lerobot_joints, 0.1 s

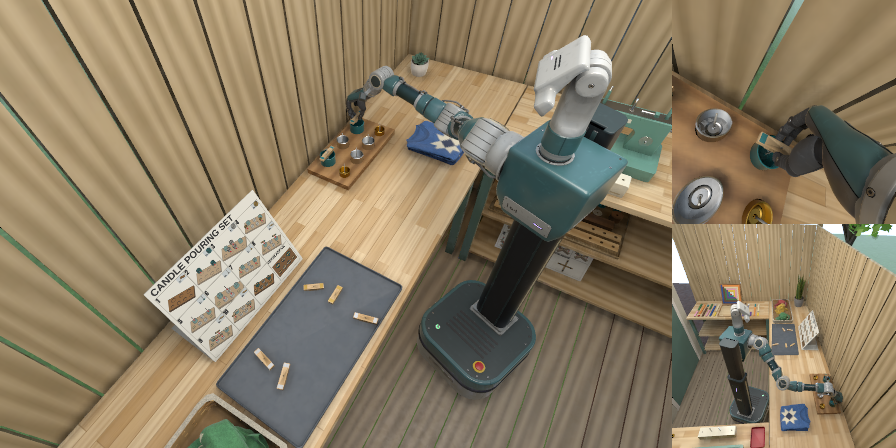R joints -46 41 89 60 54 -62 -9, -37 -818 95, 2 2 -100, 29 -96 -2, 15, tips 15 32 124, 23 62 126, 7 63 125, -10 41 61, -22 40 55. Torso joints 696. Base. Camera 835 265 1187, -34 -51 -79, -78 62 -6
{"j1.pos": -46.1, "j2.pos": 41.1, "j3.pos": 89.5, "j4.pos": 59.8, "j5.pos": 53.9, "j6.pos": -61.5, "j7.pos": -9.4, "grip.pos": 16, "thumb_x.pos": 15.3, "thumb_y.pos": 32.1, "thumb_z.pos": 124.2, "index_x.pos": 23.4, "index_y.pos": 61.8, "index_z.pos": 125.7, "middle_x.pos": 6.6, "middle_y.pos": 62.7, "middle_z.pos": 124.7, "ring_x.pos": -10.0, "ring_y.pos": 40.9, "ring_z.pos": 61.0, "little_x.pos": -21.7, "little_y.pos": 40.0, "little_z.pos": 55.3, "t1.pos": 696.2, "forward.pos": 0.0, "left.pos": 0.0, "turn_left.pos": 0.0}

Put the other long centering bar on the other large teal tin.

{"j1.pos": -44.7, "j2.pos": 41.4, "j3.pos": 89.8, "j4.pos": 56.6, "j5.pos": 56.1, "j6.pos": -60.8, "j7.pos": -12.1, "grip.pos": 1, "thumb_x.pos": 15.0, "thumb_y.pos": 35.4, "thumb_z.pos": 123.5, "index_x.pos": 22.9, "index_y.pos": 60.0, "index_z.pos": 124.8, "middle_x.pos": 6.4, "middle_y.pos": 61.1, "middle_z.pos": 124.1, "ring_x.pos": -10.2, "ring_y.pos": 40.2, "ring_z.pos": 61.3, "little_x.pos": -21.4, "little_y.pos": 40.0, "little_z.pos": 55.4, "t1.pos": 696.3, "forward.pos": 0.1, "left.pos": 0.1, "turn_left.pos": 0.0}
